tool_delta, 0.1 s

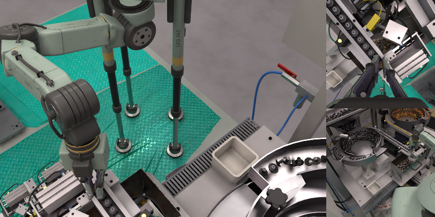R -152 673 292, 0 99 -17, -100 0 -2, 9. Camera 1029, 0 80 60, 100 0 0

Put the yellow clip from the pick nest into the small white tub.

R502499495500500500499
